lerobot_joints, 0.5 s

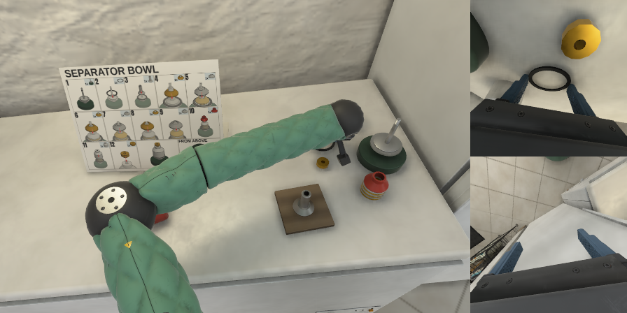R joints 95 50 -66 109 -77 115 -118, 692 -262 238, 0 0 -100, 0 100 0, 110. L joints 97 50 -97 104 66 -76 70, 882 277 16, 49 10 -87, -21 98 0, 77. Torso joints 504. Camera 285 348 662, 59 21 -78, 24 -97 -8
{"right_j1.pos": 95.2, "right_j2.pos": 50.5, "right_j3.pos": -65.7, "right_j4.pos": 108.6, "right_j5.pos": -77.3, "right_j6.pos": 115.4, "right_j7.pos": -118.4, "right_grip.pos": 100, "left_j1.pos": 96.9, "left_j2.pos": 50.1, "left_j3.pos": -96.7, "left_j4.pos": 103.9, "left_j5.pos": 65.6, "left_j6.pos": -75.7, "left_j7.pos": 69.7, "left_grip.pos": 70, "t1.pos": 504.3}

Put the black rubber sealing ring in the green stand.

{"right_j1.pos": 95.2, "right_j2.pos": 50.5, "right_j3.pos": -65.7, "right_j4.pos": 108.6, "right_j5.pos": -77.2, "right_j6.pos": 115.4, "right_j7.pos": -118.3, "right_grip.pos": 100, "left_j1.pos": 99.6, "left_j2.pos": 50.0, "left_j3.pos": -96.2, "left_j4.pos": 103.5, "left_j5.pos": 68.2, "left_j6.pos": -77.4, "left_j7.pos": 68.5, "left_grip.pos": 64, "t1.pos": 504.1}
